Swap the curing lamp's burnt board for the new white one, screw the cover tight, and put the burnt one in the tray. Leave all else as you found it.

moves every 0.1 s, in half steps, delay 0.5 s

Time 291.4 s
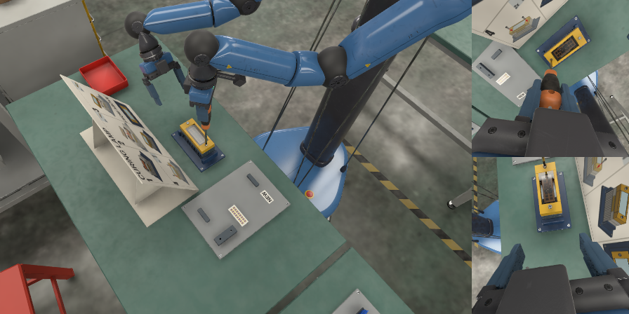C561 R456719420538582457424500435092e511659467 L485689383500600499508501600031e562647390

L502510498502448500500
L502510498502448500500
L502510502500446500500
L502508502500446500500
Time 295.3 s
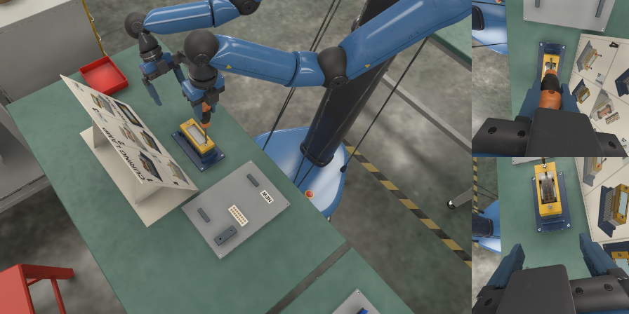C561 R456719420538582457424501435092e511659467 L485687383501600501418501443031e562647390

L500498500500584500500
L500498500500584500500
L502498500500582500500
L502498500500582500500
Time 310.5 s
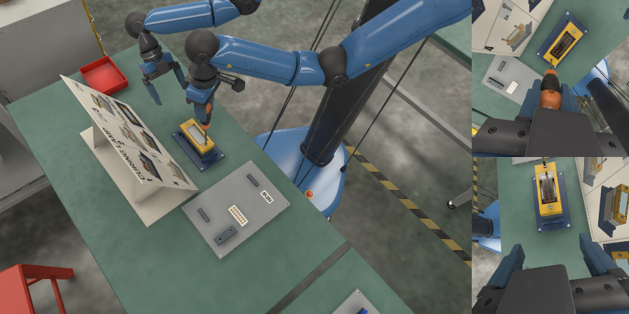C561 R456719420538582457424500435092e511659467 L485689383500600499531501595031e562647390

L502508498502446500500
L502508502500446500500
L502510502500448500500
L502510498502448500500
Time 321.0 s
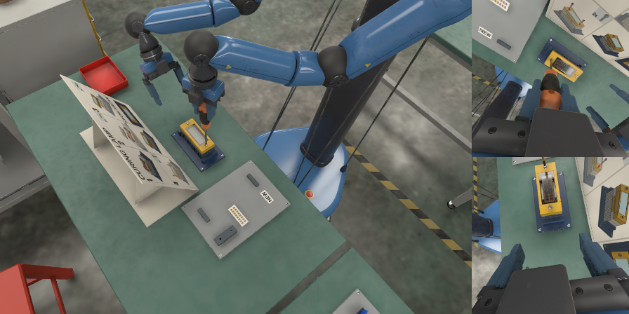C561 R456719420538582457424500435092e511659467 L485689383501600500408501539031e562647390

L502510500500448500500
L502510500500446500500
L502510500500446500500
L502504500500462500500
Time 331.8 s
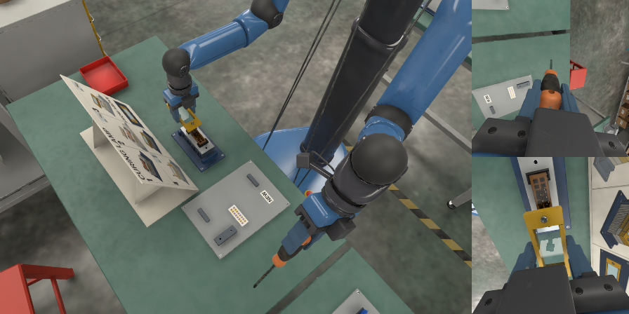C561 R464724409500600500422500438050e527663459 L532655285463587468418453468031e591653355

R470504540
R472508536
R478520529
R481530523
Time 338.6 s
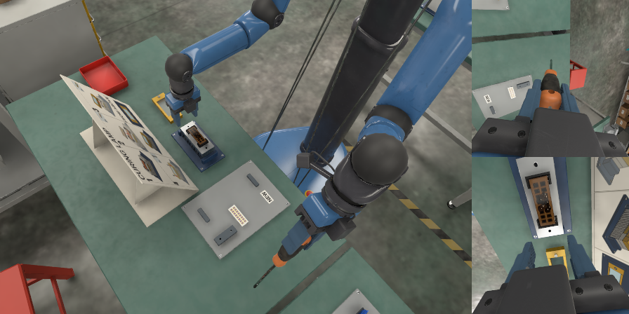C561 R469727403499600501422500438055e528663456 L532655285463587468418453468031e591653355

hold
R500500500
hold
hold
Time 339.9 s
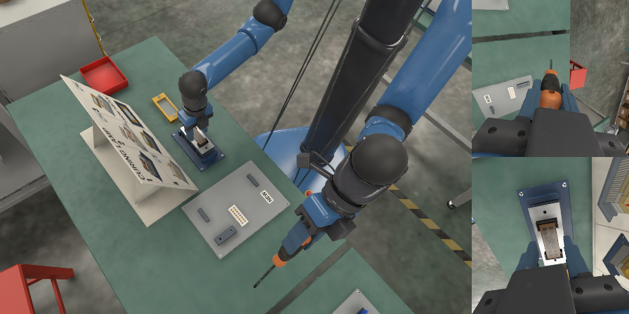C561 R477730393500600501422500438040e529662453 L532655285463587468418453468031e591653355

hold
hold
hold
R500498500500500500497
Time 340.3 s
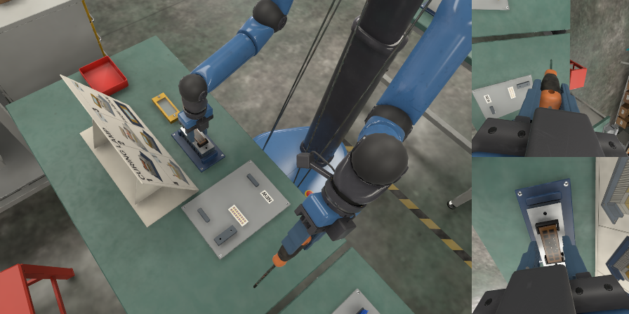C561 R477733393500600501422500438040e529662453 L532655285463587468418453468031e591653355

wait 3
R502500502498500500497
hold
R500500500500500500497
hold
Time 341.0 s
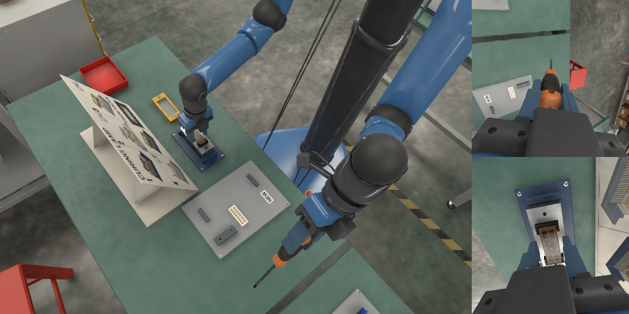C561 R477733393500600501422500438037e529662452 L532655285463587468418453468031e591653355

R500500500500500500497
hold
R500498502500500500497
hold
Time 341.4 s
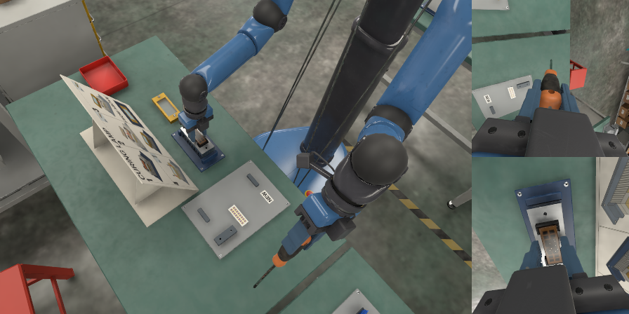C561 R477733393500600500422500438031e529662453 L532655285463587468418453468031e591653355

R502500502500500500497
hold
R502500502500500500497
hold
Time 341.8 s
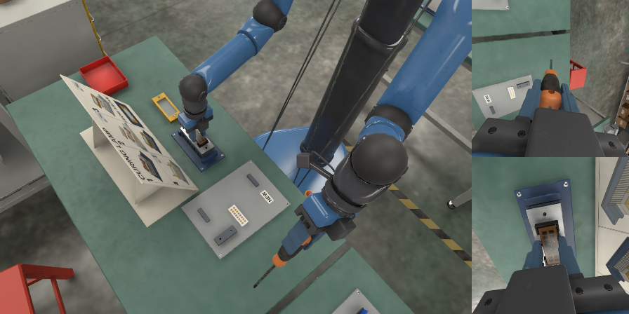C561 R477733393499600501422500438026e529662453 L532655285463587468418453468031e591653355

hold
R502498502
R502496500
R502492500
R500490500
R500492502
R500492500
R500492500
R500492500
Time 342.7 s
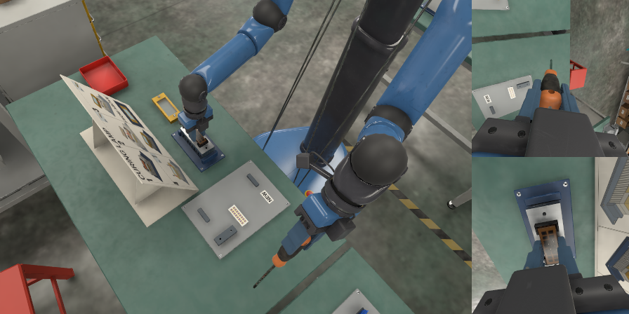C561 R477733393499600500422500438025e529663453 L532655285463587468418453468031e591653355

R500494502
hold
hold
hold
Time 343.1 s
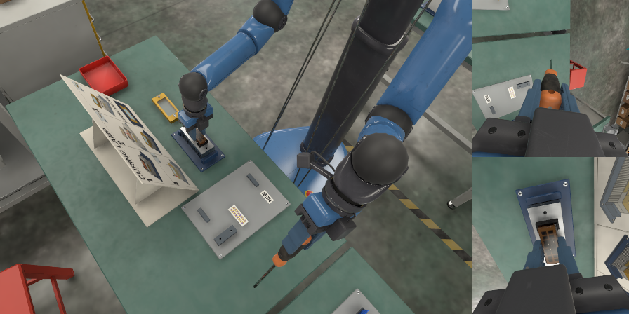C561 R477731393499600500422500438025e529663453 L532655285463587468418453468031e591653355

R498484502
R494468504
R481462517
R468464530
R456468538
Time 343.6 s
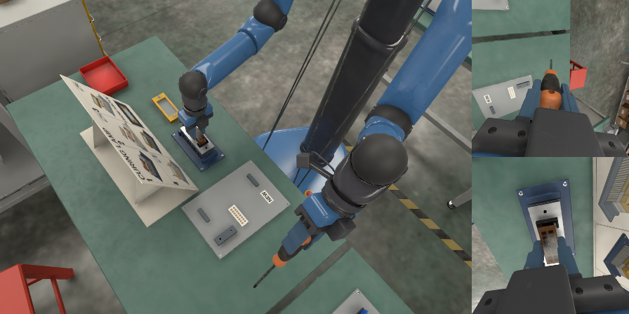C561 R477730393499600501422500438025e529663453 L532655285463587468418453468031e591653355

R450470543
R446472547
R445474549
R445476549
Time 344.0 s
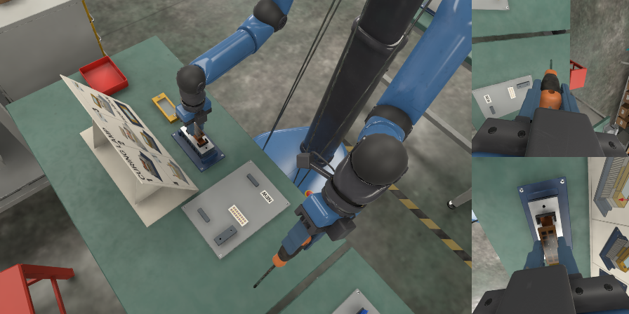C561 R474724396499600500422500438025e528663455 L532655285463587468418453468031e591653355

R442476547
R444476547
R446476547
R444476547
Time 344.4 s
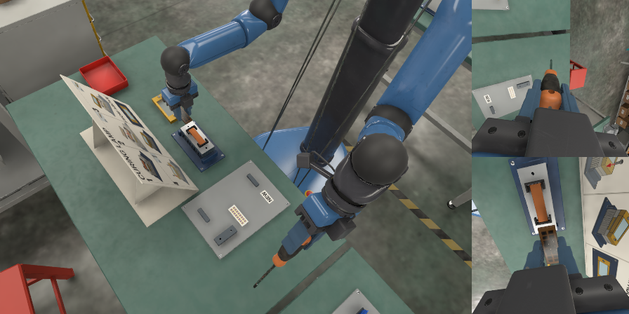C561 R463717405500600500422500438025e524662457 L532655285463587468418453468031e591653355

R443474549
R445474551
R447476551
R445476551
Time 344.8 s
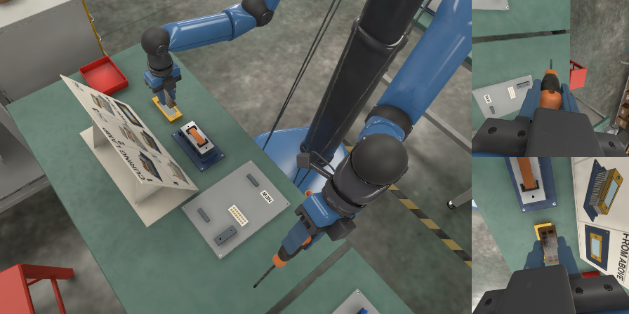C561 R450712416500600500422500438025e518660458 L532655285463587468418453468031e591653355

R443476551
R442476547
R440478543498500502500
R438480543496500504500
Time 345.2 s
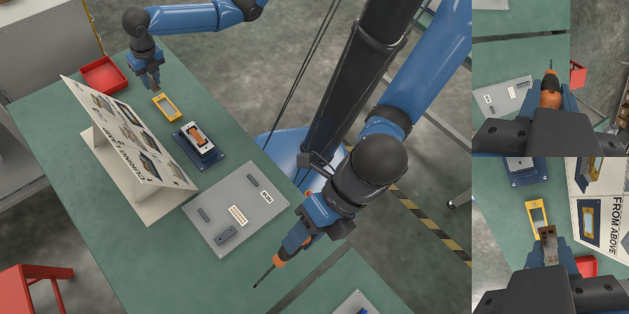C561 R438707427500600500422500438025e510657460 L532655285463587468418453468031e591653355

R436482544496500506500
R434484542496500508500
R434484540496500508500
R436484540496502506500
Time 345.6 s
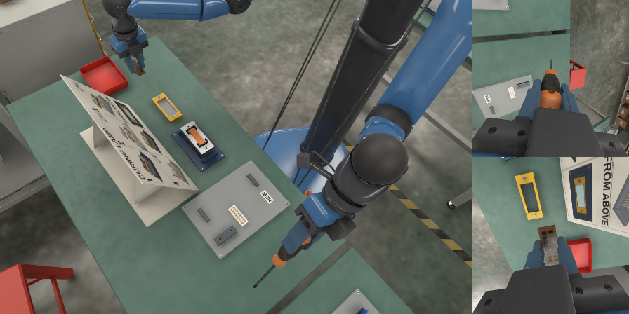C561 R425702438500600500422500438025e500652462 L532655285463587468418453468031e591653355

R436484540494500506500
R438486537494500506500
R442488535496500506500
R453488527496500504500
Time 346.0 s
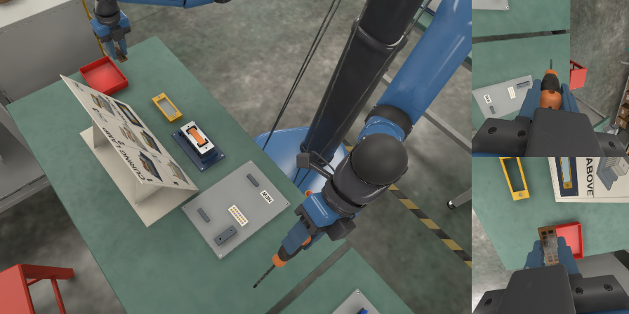C561 R410698447495600497422494438025e490645466 L532655285463587468418453468031e591653355

R469490520498500504500
R485494511
hold
hold
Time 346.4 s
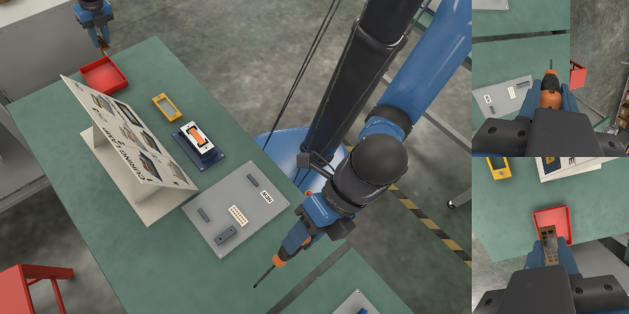C561 R396696455491599493422489438025e480635469 L532655285463587468418453468031e591653355

hold
hold
R500502500 L500502500
R500510500e500510500 L500510500e500510500
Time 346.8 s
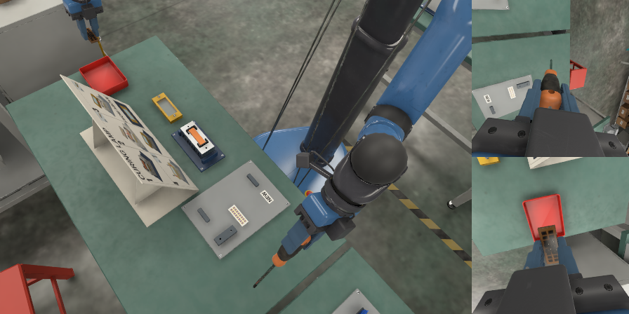C561 R390694459489599492422487438025e476630471 L532655285463587468418453468031e591653355

R502522500e500526500 L502520502e500524500
R502534500e502538502 L502532502e500536500
R500542500e500540500 L500542500e500540500
R500550500e498540500 L500550500e502544504
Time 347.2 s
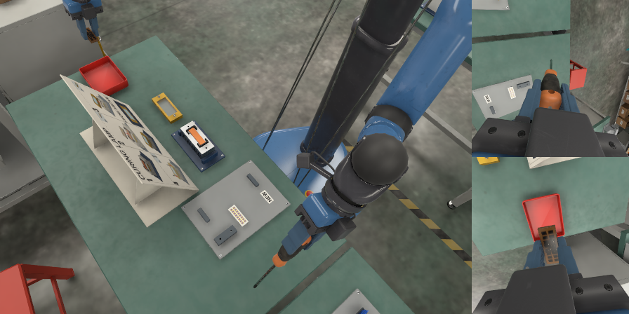C561 R390694459489599492422487438025e476630471 L532655285463587468418453468031e591653355

R500548500e498538500 L500548500e502544504
R500540500e500540500 L500542500e500540502
R500538502e500540502 L502538500e500540500
R502540502e500540502 L502538502e500540500
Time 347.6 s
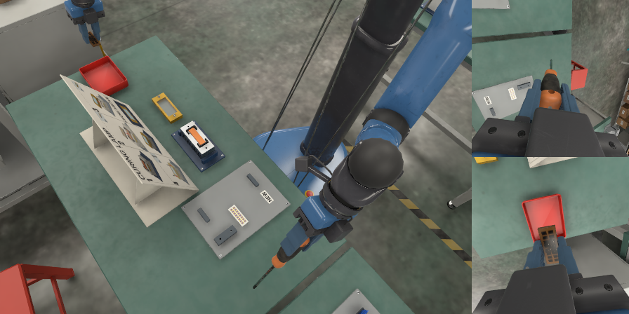C561 R391700459489599492422487438025e476637471 L532661285463587468418453468031e591661355

R500536500e500540500 L500536502e500538500
R500536500e500540500 L500536500e498538498
R500540500e500540500 L500538500e500540500
R500540500e500540500 L500540500e500540500
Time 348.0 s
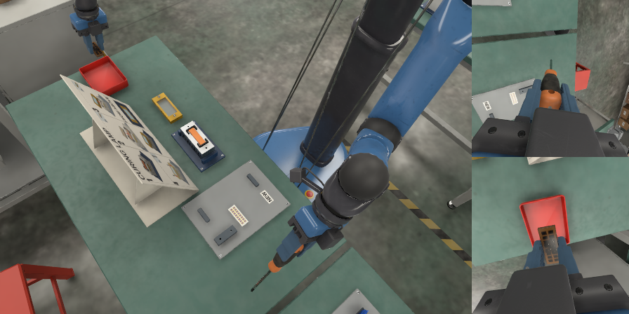C561 R390711459489599492422487438025e476646471 L532671285463587468418453468031e591670356

R500538500e500540500 L500538500e500540500
R502536500e500542502 L502536500e500540500
R502538502e500542502 L502538502e500540500
R500538502e500540502 L502538502e500540500
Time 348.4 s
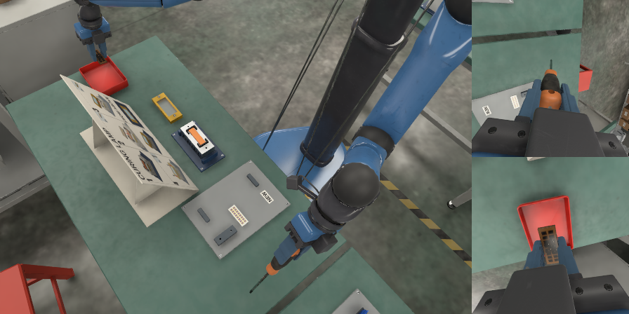C561 R390720459489599492422487438025e476655471 L532680285463587468418453468031e591679356

R500538500e500540500 L500538500e500540500
R500538500e500540500 L500536500e500540498
R500532500e500542500 L500532500e498538496
R500520500e502536502 L500522500e496530494
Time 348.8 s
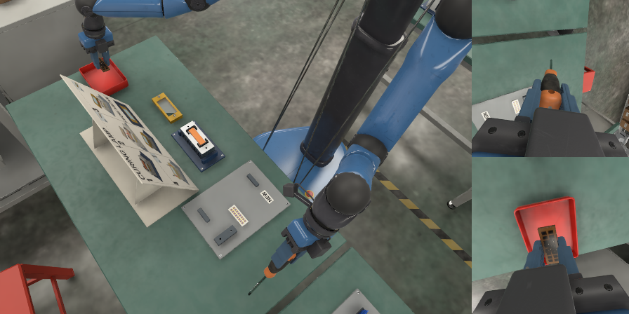C561 R390729459489599492422487438025e476664471 L532689285463587468418453468031e591688356

R502508500
hold
hold
hold
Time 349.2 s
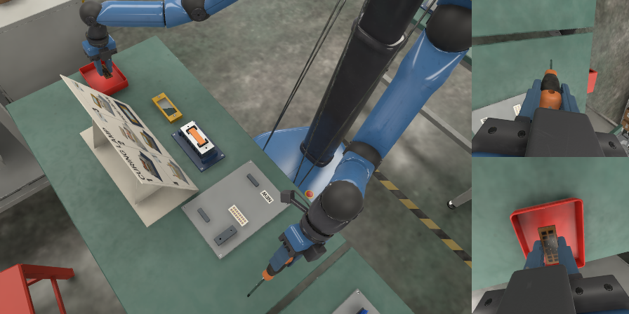C561 R390737459489599492422487438025e476673471 L532698285463587468418453468031e591697355

hold
hold
R500504500
R500508500
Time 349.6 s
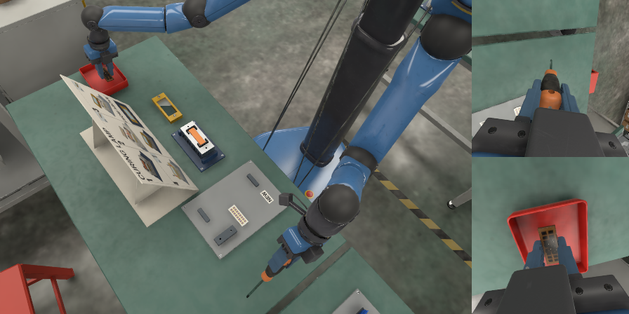C561 R390739459489599492422487438025e476675471 L532699285463587468418453468031e591698355

R500510502
R500510502
R500510500
R500510500
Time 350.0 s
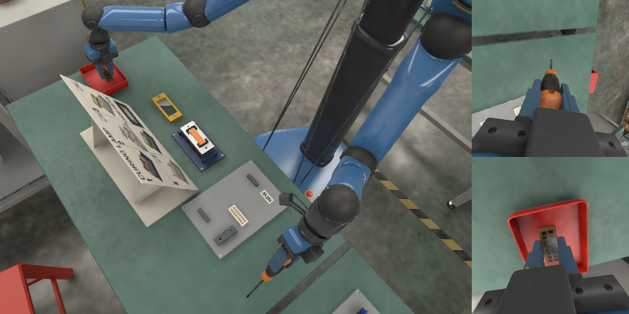C561 R390740459489599492422487438025e476675471 L532699285463587468418453468031e591698355

R500510500
R500510500
R500508500
R500508500
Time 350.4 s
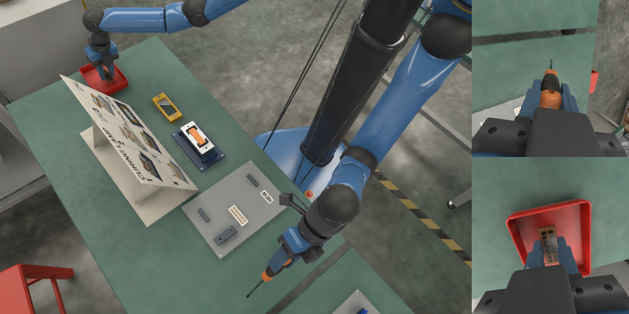C561 R390742459489599492422487438025e476675471 L532699285463587468418453468031e591698355

R500508500
R500506500
R502504500
R502504500
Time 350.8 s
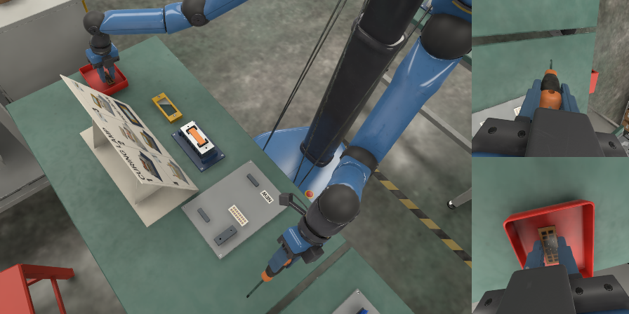C561 R390744459489599492422487438025e476674471 L532699285463587468418453468031e591698355

hold
R500502502
R500504502
R500504500
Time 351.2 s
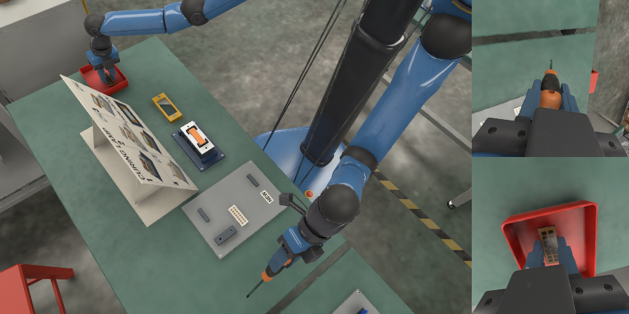C561 R390746459489599492422487438025e475674471 L532699285463587468418453468031e591698355

R500504500
R502504500
hold
hold
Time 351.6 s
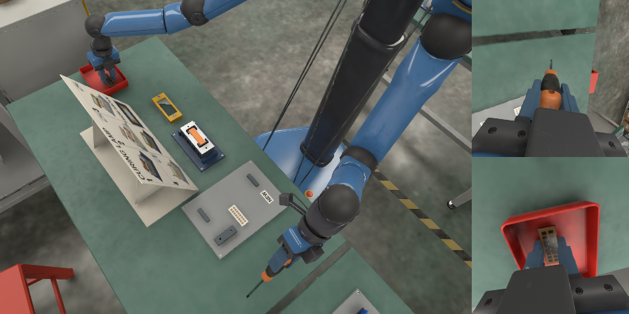C561 R390747459489599492422487438025e475674471 L532699285463587468418453468031e591698355

R502502502498500500515
hold
hold
R500502500
hold
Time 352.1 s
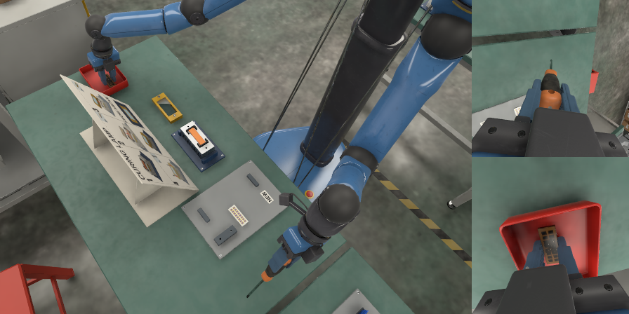C561 R390748459489599492422486438025e475673471 L532699285463587468418453468031e591698355

hold
hold
hold
R502486502
